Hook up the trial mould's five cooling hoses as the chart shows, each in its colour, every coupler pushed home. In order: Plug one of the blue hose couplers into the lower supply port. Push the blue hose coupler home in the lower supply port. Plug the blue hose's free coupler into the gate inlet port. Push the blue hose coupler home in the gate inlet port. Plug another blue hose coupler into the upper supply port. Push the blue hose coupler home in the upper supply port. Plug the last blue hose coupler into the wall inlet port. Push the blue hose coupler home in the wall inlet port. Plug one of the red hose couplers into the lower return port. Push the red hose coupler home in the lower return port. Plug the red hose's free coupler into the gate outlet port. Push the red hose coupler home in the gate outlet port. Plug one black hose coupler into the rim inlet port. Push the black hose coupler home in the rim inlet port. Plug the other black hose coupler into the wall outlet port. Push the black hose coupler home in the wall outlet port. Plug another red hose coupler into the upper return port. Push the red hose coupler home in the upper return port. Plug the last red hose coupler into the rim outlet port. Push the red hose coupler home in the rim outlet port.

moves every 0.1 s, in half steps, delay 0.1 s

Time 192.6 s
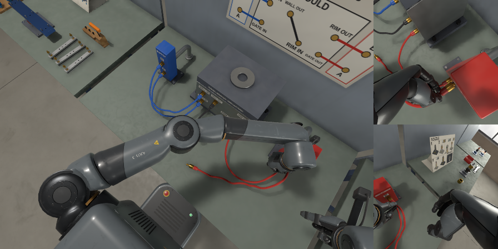C570 R582637232474593525585534460030t517523623i526570624m506570624r487540567e571589142 L596681271561570463554429455001t517462625i524443625m506447626r487460559e495620286

L515500535t501484495i499507498m500510495r500499501
Lt501489496i500505498m500507496r500500502
R506504508 Lr500501503
L513502525
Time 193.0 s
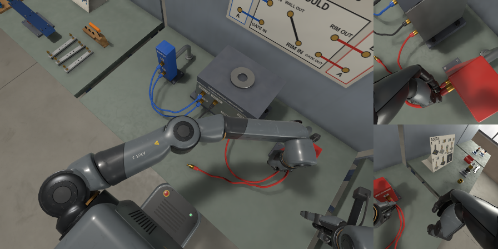C570 R582637232474593525585534460030t517523623i526570624m506570624r487540567e571589142 L596681272561570463554429455002t517463625i524442625m506447626r487459560e495620286

R507504506 L514502522t501488497r500500502
hold
Lm500507497r500500501
L507502512
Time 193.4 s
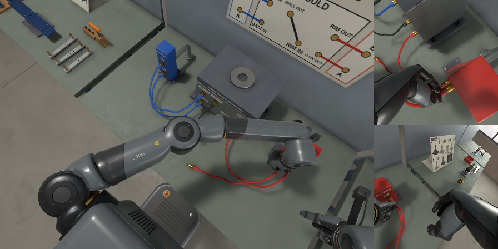C570 R582637232474593525585534460030t517523623i526570624m506570624r487540567e571589142 L596681272561570463554429455003t516464625i524442625m506447626r487459563e495620285

L501502497
R504502505 L499502494
L497502493
R499498498 L497500493
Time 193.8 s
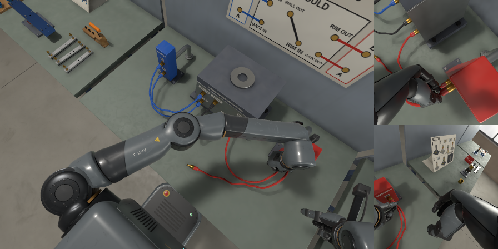C570 R583637233474593525585534460030t517523623i526570624m506570624r487540567e571589142 L596681272562570464554429455003t516464625i524443625m506446627r487459563e494619287

R500498496
L499500494
R499500498
Li500504499
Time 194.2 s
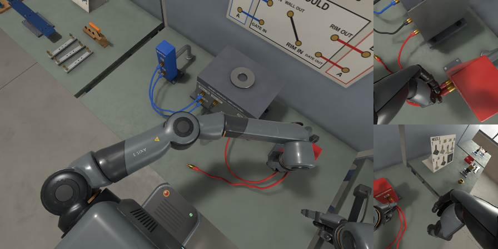C570 R583637233474593525585534460030t517523623i526570624m506570624r487540567e571589142 L596681272563570465554429455003t516464625i524444624m506446627r487459563e494619288

R491506504 L500500496t501493497i500501500m500503497r500500501
R482516508 L502500499t501503498i501493500m500492498r500500503
R464530518 Lt501511499i501487500m500484499r500501503
R447546529500498500500 L500500500t501513499i501486500m500485499
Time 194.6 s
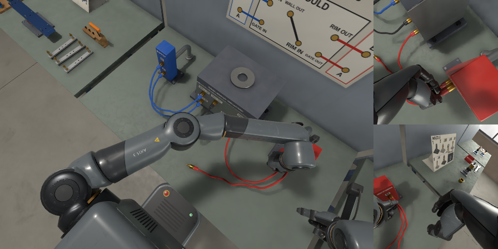C570 R580639234474593525585534460030t517523623i526570624m506570624r487540567e572590143 L596681271562570465554429455007t516465624i525441624m506442625r487459565e494619287

R432558540498484496500 L493492503i501491500r500500501
R422566547497466493500 L483484507t500505500i500497500r500500501
R422566547497454488500 L469464505m500499500
R429558542499448487500 L456444499
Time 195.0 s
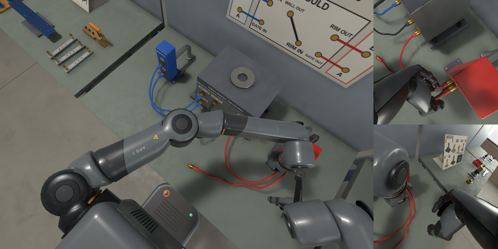C570 R565653242474595519592530474030t517523623i526570624m506570624r487540567e578591153 L594679272562570465554429455031t517477624i526430624m506429625r487460567e493618289

R431554537499446487500e526512569 L439432496
R433554536501446487500e521512574 L423430498
R433556538503446486500 L407450523
R433556538503446486500 L397474549
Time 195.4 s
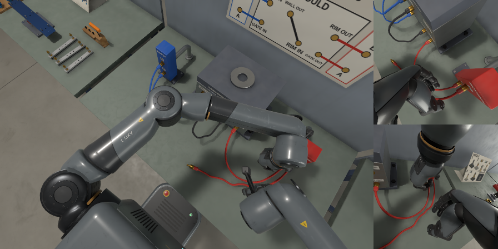C570 R550665250478597508597520514030t517523623i526570624m506570624r487540567e585594169 L580665272563569465553428455031t517477624i526430624m506429625r487460567e483610302

R432556538505444487500 L393492566
R432556538507444486500 L393500570
R433556536508446488500 L392500568
R434556533509446490500 L394500568
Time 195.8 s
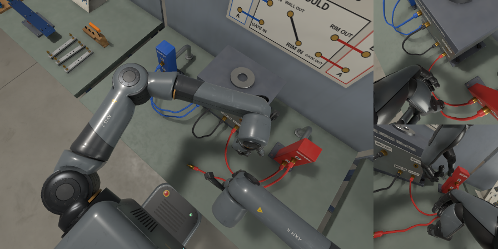C570 R536678259486599504584510553030t517523623i526570624m506570624r487540567e587601187 L557663286563569465553428455031t517477624i526430624m506429625r487460567e461607317

R436556532511446491500 L394500568
R436558534511446491500 L394500568
R434564535512446493500 L396502567
R434568535512448493500 L399502568
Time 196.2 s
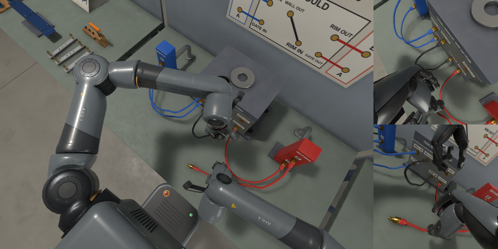C570 R520693267491599507551498586030t517523623i526570624m506570624r487540567e585612205 L531663303563569465553429454031t517477624i526430624m506429625r487460567e429606323

R444570531509464496500 L410500559
R455566526506480499500 L427500547
R469552518 L451500532499500503500
R484534509 L471500519
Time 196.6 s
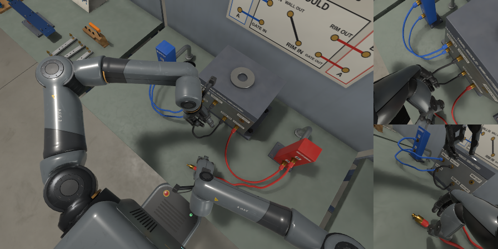C570 R509705273492599510534494594030t517523623i526570624m506570624r487540567e582620213 L516663313563569465553429454031t517477624i526430624m506429625r487460567e414605321

R495516504 L488500507
L496500502
L500500500500500500500
hold
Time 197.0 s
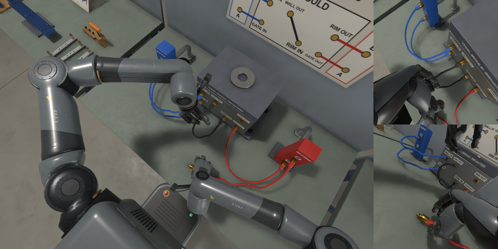C570 R508708274492599510534493594030t517523623i526570624m506570624r487540567e580625216 L513663314562570465554429454031t517477624i526430624m506429625r487460567e410604320

Rt500502500i500499500m500498500
R498504501500502500500t500504500i500496500m500496500
R496508502500504500500m500496500
R494508502500506500500t500504499i500499500m500498499
R494508502502506499500t501515496i500494499m500493498r500500497
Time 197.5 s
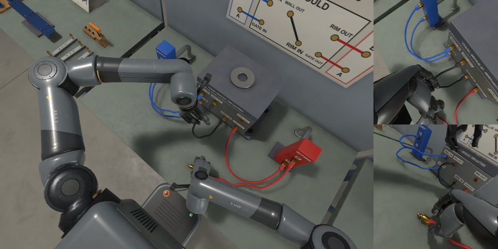C570 R507710274492599510537493593023t517527623i525567624m506566624r487540567e579626217 L514663315562570465554429455031t517477624i526430624m506429625r487460567e410604320

R494510502502506499500t500503500i500499500m500498500r500500499
R494510501500506500500t501510498i500494499m500495499r500500498
R494510501t499495502i500501501m500502501r500500502
R496510502499502498500t499493502i500502501m500503501
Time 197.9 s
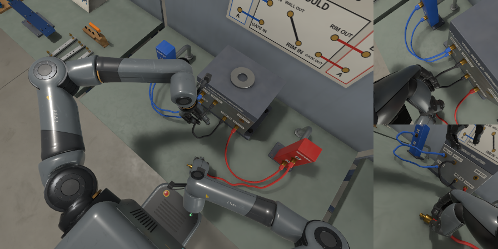C570 R506711274492599511540493591010t518536622i525563624m506562623r487540565e578629218 L513663315562570465554429455031t517477624i526430624m506429625r487460567e410604320

R500510500t499490502
R500510500t500494501
R500512500t500498500
R499512498
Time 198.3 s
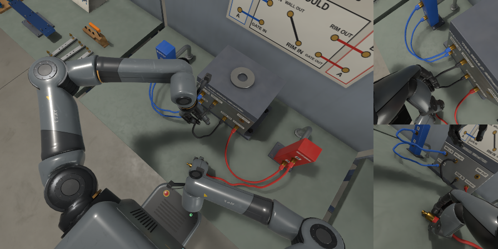C570 R506714275493599511541493591022t517527624i525566625m506566624r487540567e577631219 L513663315562570465554429455031t517477624i526430624m506429625r487460567e410604320

R500500500t500501500
hold
R501500502
hold
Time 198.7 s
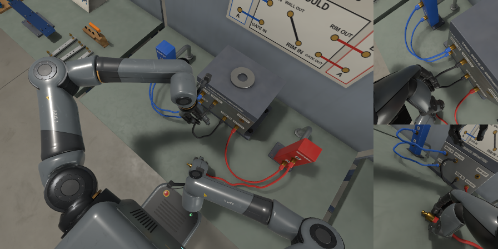C570 R506714275493599511541493591021t516528624i525566625m506566624r487540567e576631219 L513663315562570465554429455031t517477624i526430624m506429625r487460567e410605320

Rt501500500
hold
Rt500503500i500496500m500497500
Rt500505500i499494500m500495500
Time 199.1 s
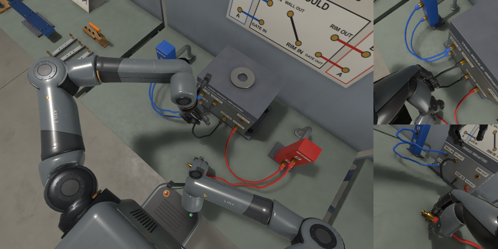C570 R506714275493599511541493591021t517528624i525566625m506566624r487540567e577631219 L513663314562570465554429455031t517477624i526430624m506429625r487460567e410604320

hold
Rt500505500i500496500m500495500
Rt500500499i500499499m500495500
Rt501508498i500494498m500497499r500500499
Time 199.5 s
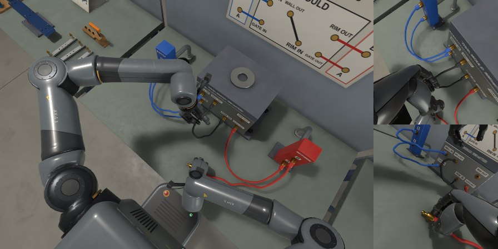C570 R506714275493599511541493591014t517531624i525562625m506561625r487540567e577631219 L513663315562570465554429455031t517477624i526430624m506429625r487460567e410604320

Rt502523492i499487495m500491495r500500497
Rt505536484i498481493m500486492
Rt505538482i498480492m500484491r500500497
Ri498479492r500500497
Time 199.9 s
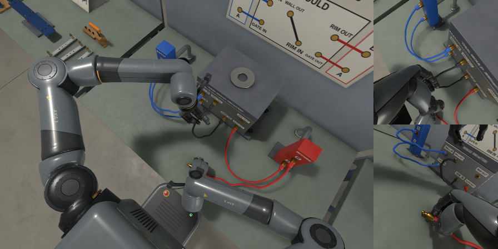C570 R506714275493599511541493591011t516533623i525561625m506560624r487540564e577631219 L513663315562570465554429455031t517477624i526430624m506429625r487460567e410604320

R500498500r500500497
R500488500r500500497
R500474500i498479491r500500497
R502448499498506501500
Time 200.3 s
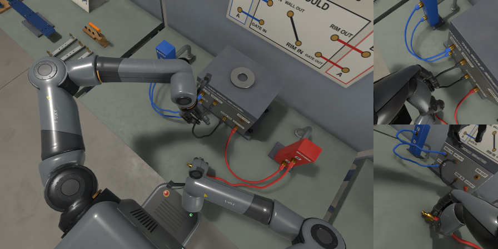C570 R506712275493599511541493591010t516533623i525560625m506560624r487540561e577630219 L513663315562570465554429455031t517477624i526430624m506429625r487460567e410604320

R503428501495514504500r500501497
R504424505490528507500
R508428508483542512500
R509434507480550515500t507536482r500501499
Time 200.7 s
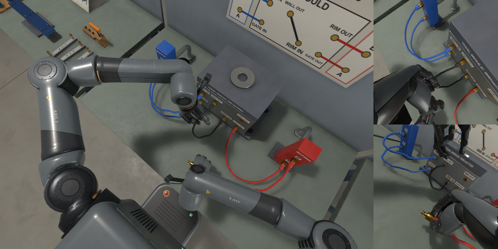C570 R507697275491599507555499584010t516533623i525560625m506560624r487541557e578624220 L513663314562570465554429455031t517477624i526430624m506429625r487460567e410604320

R509440507483550516500
R509442507484550518500
R512444508485552520500
R515444509487552521500
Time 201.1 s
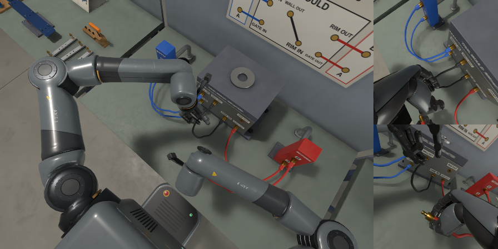C570 R508684276479598500581518556010t516533623i525561625m506560624r487542557e577622221 L513663315562570465554429455031t517477624i526430624m506429625r487460567e410604320

R517446510490550522500
R523452512492550523500e507480491
R529460516494552522500e511478486
R537478525497550523500e511502480
